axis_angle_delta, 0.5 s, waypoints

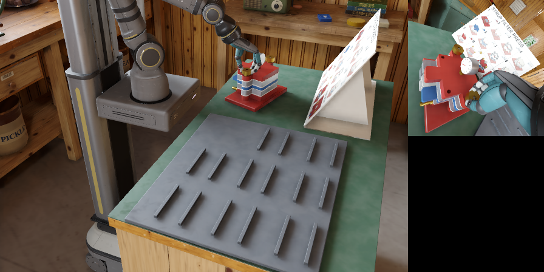R 394 48 124, 0 0 -100, 95 32 0, 15, tips 14 26 104, 19 52 105, 4 55 105. Base. Camera 728 -1112 657, -32 77 -55, 92 38 -1

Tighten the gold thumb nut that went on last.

position: 0.1 -0.3 0.1; rotation: -0.62 -0.72 -0.31 0.1; gripper: 2.3; thumb: -0.1 -0.4 0.0; index: 0.0 0.4 0.0; middle: 0.0 0.4 0.0
